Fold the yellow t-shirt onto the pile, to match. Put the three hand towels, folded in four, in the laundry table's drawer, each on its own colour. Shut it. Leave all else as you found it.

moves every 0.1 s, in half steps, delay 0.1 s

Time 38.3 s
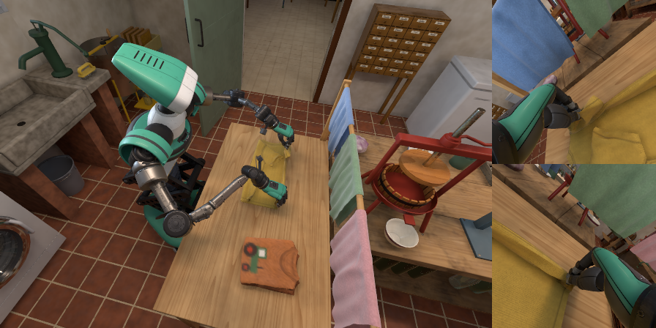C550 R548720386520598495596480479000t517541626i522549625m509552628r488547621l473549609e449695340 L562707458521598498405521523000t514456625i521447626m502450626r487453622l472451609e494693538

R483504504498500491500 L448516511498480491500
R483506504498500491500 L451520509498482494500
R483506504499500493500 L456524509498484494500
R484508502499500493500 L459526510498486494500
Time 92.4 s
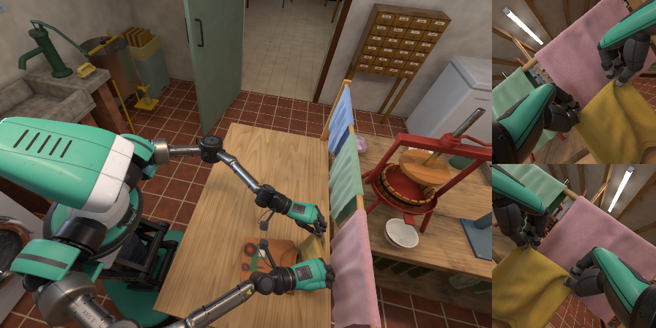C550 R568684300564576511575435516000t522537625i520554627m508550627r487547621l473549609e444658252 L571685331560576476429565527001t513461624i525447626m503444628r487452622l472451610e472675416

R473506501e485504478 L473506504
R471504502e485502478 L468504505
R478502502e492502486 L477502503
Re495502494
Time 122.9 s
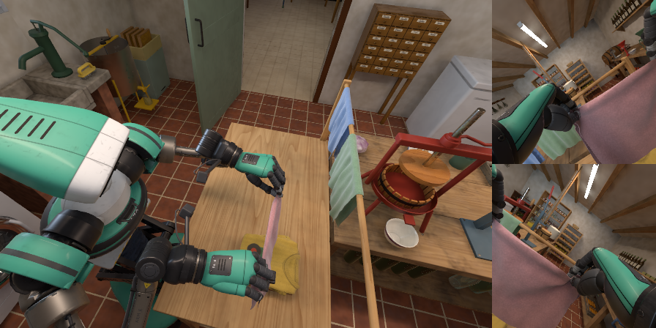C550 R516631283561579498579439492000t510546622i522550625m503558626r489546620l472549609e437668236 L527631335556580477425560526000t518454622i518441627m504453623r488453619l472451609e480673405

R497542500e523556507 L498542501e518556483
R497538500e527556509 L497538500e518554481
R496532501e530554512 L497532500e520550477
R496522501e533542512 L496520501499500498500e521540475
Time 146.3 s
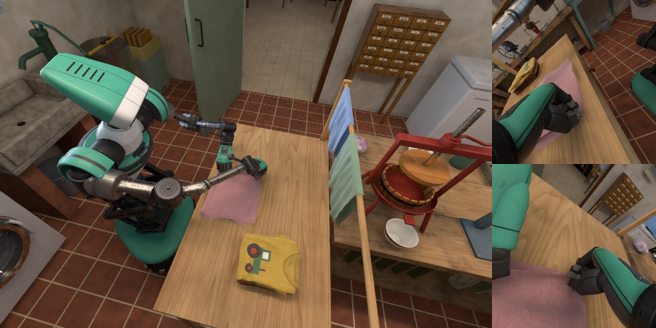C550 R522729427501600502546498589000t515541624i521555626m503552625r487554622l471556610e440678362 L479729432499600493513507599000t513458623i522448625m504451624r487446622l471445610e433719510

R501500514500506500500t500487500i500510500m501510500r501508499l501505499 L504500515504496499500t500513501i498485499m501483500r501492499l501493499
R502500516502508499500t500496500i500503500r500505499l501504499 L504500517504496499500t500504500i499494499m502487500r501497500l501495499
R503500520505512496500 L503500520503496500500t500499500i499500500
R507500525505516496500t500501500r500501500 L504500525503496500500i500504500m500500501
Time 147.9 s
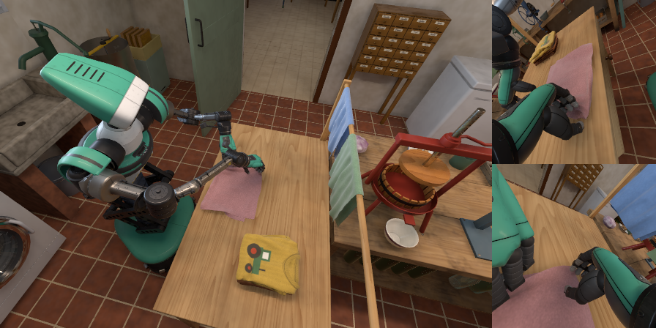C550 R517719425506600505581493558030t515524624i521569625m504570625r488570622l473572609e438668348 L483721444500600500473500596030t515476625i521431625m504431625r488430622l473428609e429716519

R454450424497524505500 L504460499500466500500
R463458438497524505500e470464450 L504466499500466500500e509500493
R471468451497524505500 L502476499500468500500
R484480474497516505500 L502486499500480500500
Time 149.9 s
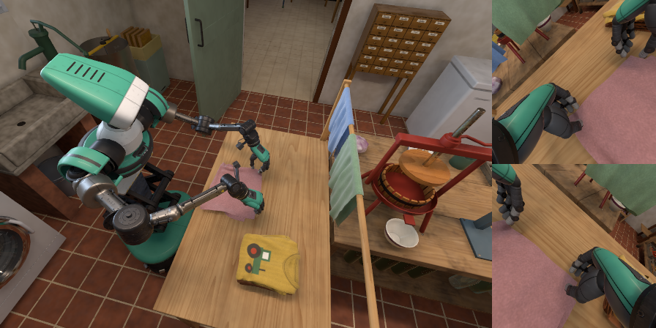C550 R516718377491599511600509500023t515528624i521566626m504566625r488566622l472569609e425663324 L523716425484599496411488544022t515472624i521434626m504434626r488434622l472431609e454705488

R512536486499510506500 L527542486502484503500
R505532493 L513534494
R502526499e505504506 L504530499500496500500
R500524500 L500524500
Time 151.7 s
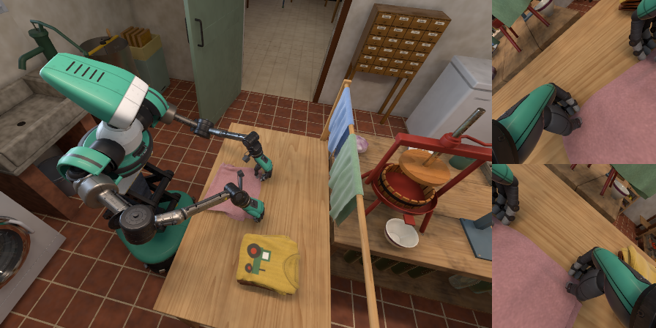C550 R518730374489599512599512493011t515533624i521558626m504560624r488559622l472561609e426668326 L529730422483598496407485534009t515466624i521442626m504441625r488442622l472439609e453707484

Rt500504500i500494500m500497501r500495500l500495500 L494506502t500495500i500506500m500504501r500506500l500505500
R496508501t500504500i500494499m500497501r500495500l500495500 Lt500495500i500507499m500504500r500506500l500505500
Rt500504500i500493498m500496500r500495500l500495500 Lt500494500i500507498m500505500r500506499l500505500
Rt500504501m500497501r500495500l500495500 Lt500492499m500505500l500505500
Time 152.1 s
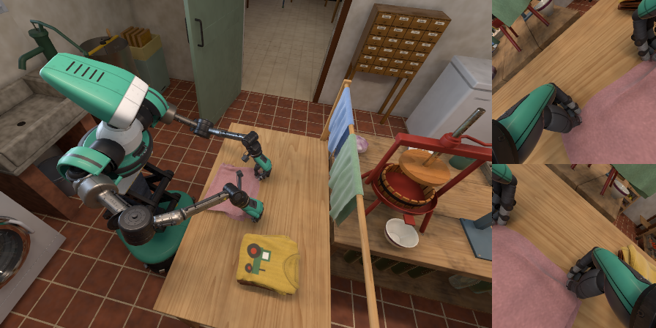C550 R517730373489599512599512493001t515537624i521552626m504554624r488553622l472555609e426668326 L528730422483598496407485534001t515463625i522448626m504446626r488449622l472445609e452708484

Rt500504500m500497501r500495500l501495500 Lt499497499m500506500l501505500
Rt500506500m500498502 Lt500491497i499502499m500502498
Rt500508499m500497501 Lt500487496i499505498m500503498
Rm500497501 Lt500484495i499506498m500503497
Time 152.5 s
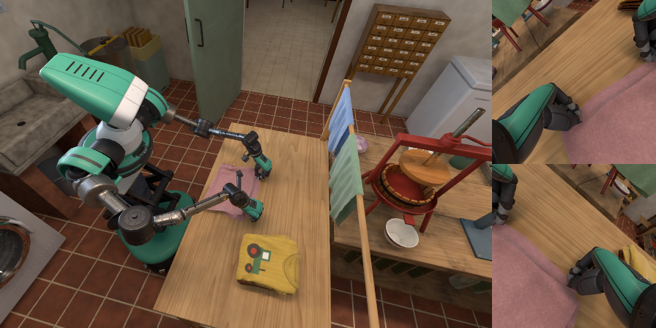C550 R517730374488599512599512493000t515539625i521549625m504549624r487547622l472549609e426668326 L528729422483598496407485534000t516463625i522451625m504448627r488453621l472451609e453707484

Ri499500500m500501500
Rt501509497i499496499m500500499 Lt500487496
Rt501514495i499493498m500499499 Lt500486495i499508497
R494494499499502498500t502522491i499489496m500495498 L494496502499500498500t502477491i498513495m501507497
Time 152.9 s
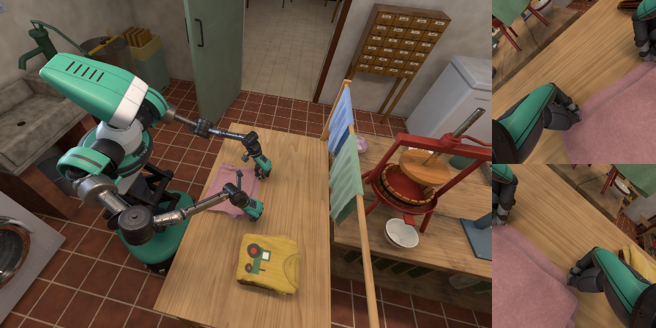C550 R517730374488599512599513493000t515542625i521550625m504548625r488547622l473549609e426668326 L527730422482598496407485534000t516459625i522450625m503447626r488453621l473451609e452708484

R486478501499502496500t504530485i498483493m501493497 L485480504499500496500t503468484i497518492m501510495
R478458505498500491500t505530484i498483492m501493496 L477462506499500493500
R473448508498500491500t505530485m501492496 L471448505498500491500t504469484m501510495
R478462505498500494500i497483492 L478462505498500491500
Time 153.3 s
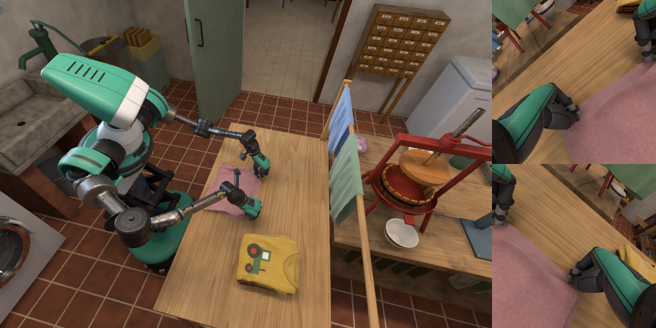C550 R515728374490599511599511492000t514546624i522549625m505548625r488547622l473549609e424666323 L526727423484599495407487534000t515457624i522451625m503447626r488453621l473451609e452709487

R491482502 L491484502t504472487i497516493
Lm501509496
Rt501498500i499499499m499501499r500504500l500503500 Lt503480491i498511495m501507497
Rl500504500 Lt502485495i497508497m501506498
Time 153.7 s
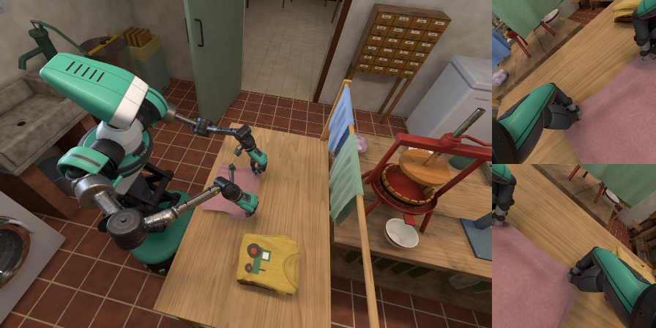C550 R512721375494599510599507492000t514547624i521551626m505549626r488547622l473549609e422664321 L523721423489599494406492534000t515457624i523452625m503447626r488453621l473451609e451709488

Rt501502499i499496498m499500499
Rt504523490i499485494m500494497 Lt502485494
Rt505529485i498482492m500493496
Rt504523489i498485494m501494497 Li500511496
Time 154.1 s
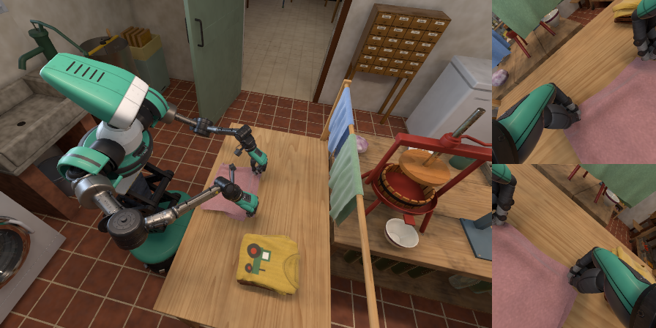C550 R512721375494599510599507492000t514546624i522552626m504550625r488551622l473552609e422664321 L523721423489599494406492534000t515458625i520450626m503447626r488453621l473451609e451709488

Rt502513494i496491496m501496498
hold
Rt502513494i496491496
Rt503515493i497488495m500494497
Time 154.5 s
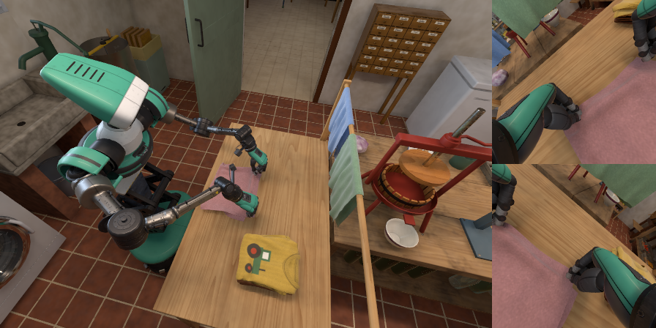C550 R512721375494599510599507492000t514550622i523551626m504550625r488551622l473552609e422664321 L523721423489599494406492534000t515458625i522451625m503447626r488453621l473451609e451709488

hold
hold
Rt504512495i499489496m501495498
hold
Rt504510496i499490496m501496498
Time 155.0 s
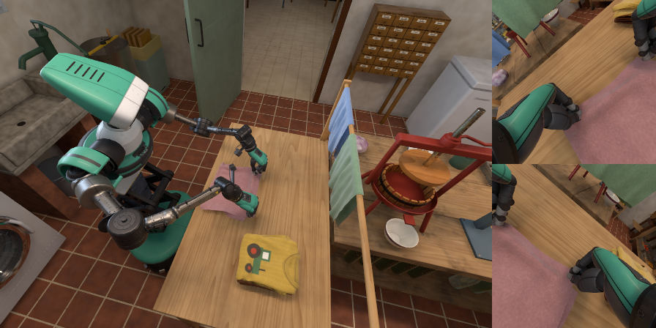C550 R512721375494599510599507492000t513550622i521551626m503550625r488551622l473552609e422664321 L523721423489599494406492534000t515458625i523452625m503447626r488453621l473451609e451709488

Rt503505498i498494497m501498499
Rt502504499
Rt503509496i498492496m501496498
Rt504514493i498488495m501495497
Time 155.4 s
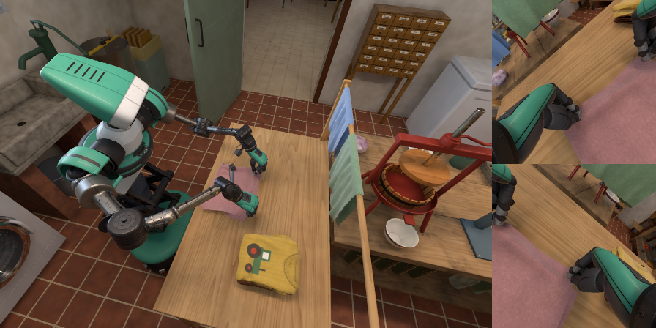C550 R512721375494599510599507492000t514549622i522551626m504550625r488551622l473552609e422664321 L523721423489599494406492534000t515458625i523452625m503447626r488453621l473451609e451709488

Rt504515493
Rt504517492i497487495m501494497
Rt504517491i497487494m501493497
Rt503515493i497488495m501494497
Rt503512494i497490495
Rt503513494i496490496m500494497
Rt503514493i497489495
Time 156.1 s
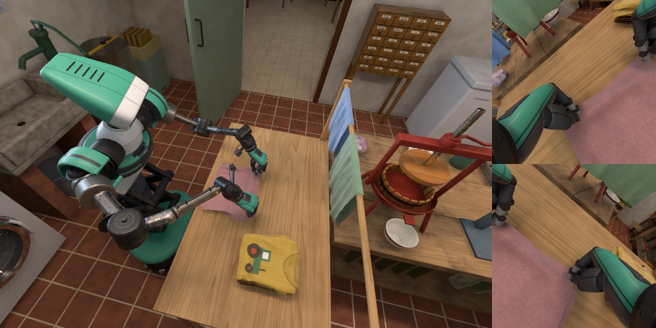C550 R512721375494599510599507492000t514551622i523549625m504551625r488551622l473552609e422664321 L523721423489599494406492534000t515458625i523452625m503447626r488453621l473451609e451709488

Rt504516493i498488495
Rt504511495i499490496
Rt505512495
Rt504509496i499491497m501495498
Ri499492497
Rt504506497i499493497m501496498
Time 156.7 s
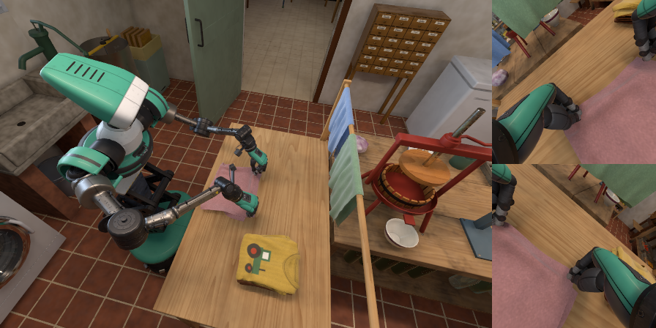C550 R512721375494599510599507492000t513551622i521550625m503551625r488551622l473552609e422664321 L523721423489599494406492534000t515458625i523451625m503447626r488453621l473451609e451709488

Rt503504498i499494497
Rt504508497i498493497
Rt504516493i498488495m501494497
Rt505519491i498487494m501493497
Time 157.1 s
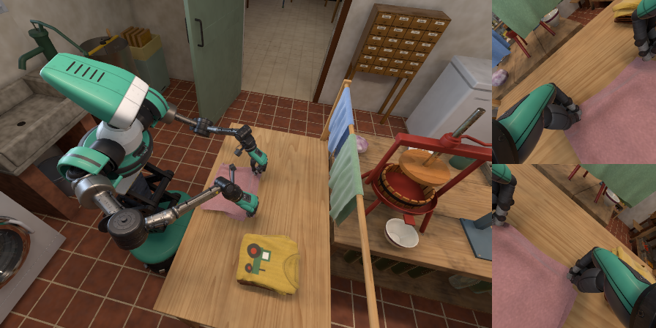C550 R512721375494599510599507492000t513550622i522550625m503551625r488551622l473552609e422664321 L523721423489599494406492534000t515458625i523451625m503447626r488453621l473451609e451709488

Rt504513494i499489495m501494497
Rt504509496i499492497m501495498
Rt504510495i499492496
hold
Ri498492496
Rt505516492i498489495m501493496
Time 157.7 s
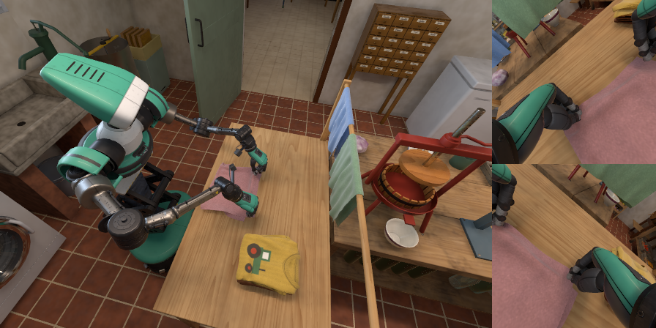C550 R512721375494599510599507492000t513551622i521549625m503551626r488551622l473552609e422664321 L523721423489599494406492534000t515458625i523451625m503447626r488453621l473451609e451709488

Rt505518491i498487495m502492496
hold
Rt505517492i500488495
Rt505512495i501491496m501493497
Rt505511495i500492496
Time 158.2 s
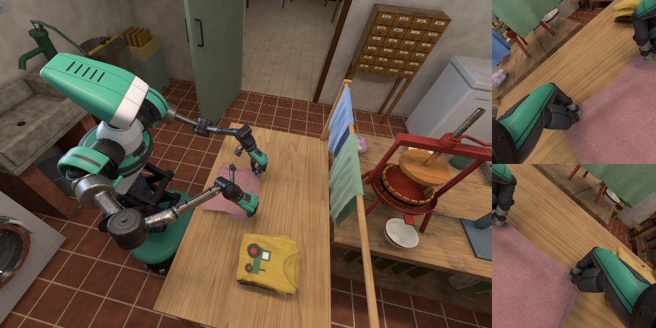C550 R512721375494599510599507492000t513551622i522548625m504552626r488551622l473552609e422664321 L523721423489599494406492534000t515458625i523451625m503447626r488453621l473451609e451709488

Rt503511495i497493497
Rt504513494i497491496
Rt504514493m500492496
Rt504512494i498491496m500493496
hold
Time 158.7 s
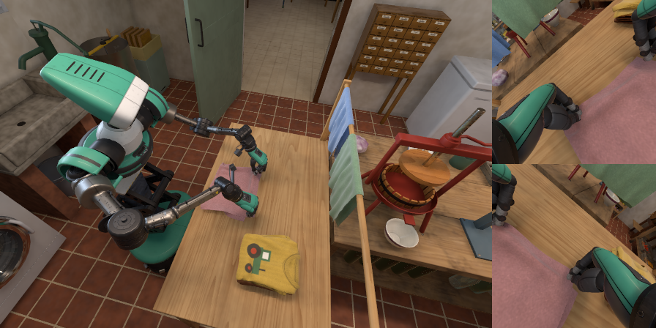C550 R512721375494599510599507492000t513551622i521548625m504552626r488551622l473552609e422664321 L523721423489599494406492534000t515458625i523451625m503447626r488453621l473451609e451709488

Rt505512495i500492496m502493497
Rt505515493i499490495
Rt505516492m502492496
Rt505517491i499489495
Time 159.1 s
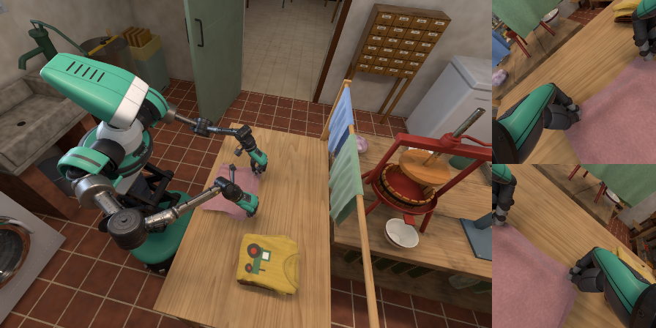C550 R512721375494599510599507492000t512551622i521548624m504553626r488551622l473552609e422664321 L523721423489599494406492534000t515458625i523451625m503447626r488453621l473451609e451709488

Rm501491495
Rt505519490i498488494m501490495
Ri495491495
Rt503518490i495492496
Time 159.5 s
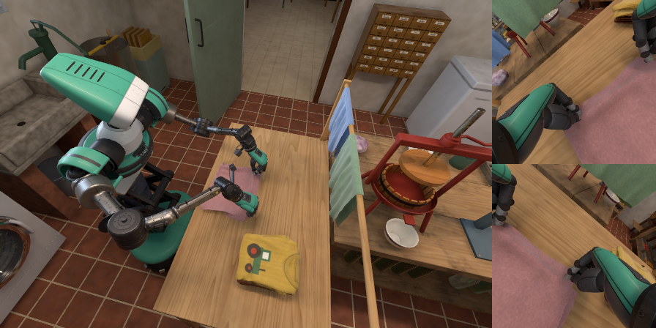C550 R512721375494599510599507492000t515553621i525545623m505552626r488551622l473552609e422664321 L523721423489599494406492534000t515458625i523451625m503447626r488453621l473451609e451709488

R495502497499500498500t504520489i496490495m500490495 L502500499
R484504487495502494500i499488494e486492486 L505504496500500503500
R476508476492504493500t505519489 L507508492
R469510468491504492500t506519490i500489495m501489495 L508510491501500504500
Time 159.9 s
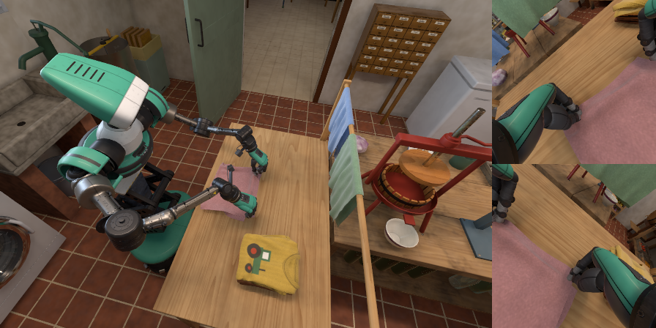C550 R511722373497600508600504491000t511552621i519547624m504554626r488551622l473552609e421663320 L524722423488599494406490534000t515458625i523451625m503447626r488453621l473451609e451709488

R469514468489504493500i500489495 L510512490
R474514474489504493500 L510514490500500503500
R482514484492504496500t506517491i500490495m501489495 L508514494500500503500
R491518492496502498500t503512494i496495498m501491496 L506512495500500503500
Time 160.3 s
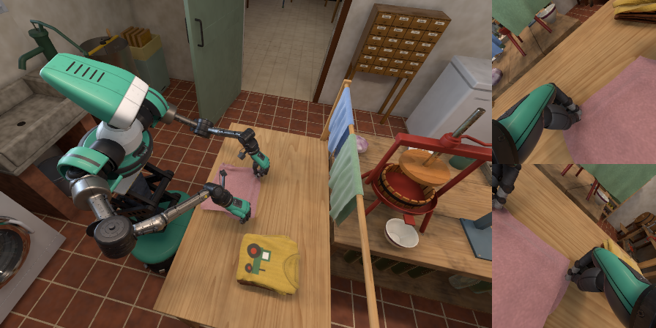C550 R505725367502600501599498488000t515554621i524544623m504553626r488551622l473552609e415663315 L525725421485599495407488534000t515458625i523452625m503447626r488453621l473451609e452708485

R498518497 L505512493501500502500
R500518500 L505512493501500502500
R500516500t503509496i497493497m501493497 L503512495501500504500
R500514500t503508496 L502510499
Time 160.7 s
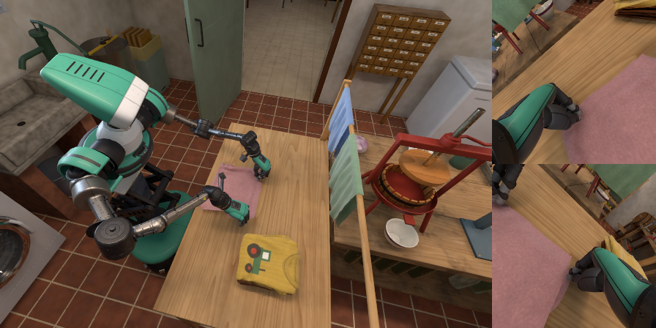C550 R505728366502600500599498488000t514554620i522548625m504552626r488551622l473552609e415665314 L526727420484599495407487534000t515458625i523452625m503447626r488453621l473451609e453707484

R499510498t503507497 L500506500501500502500
Rt505520489i497484492m501487494r500496500l500497500 L500502500
Rl500496500
Rl500497500
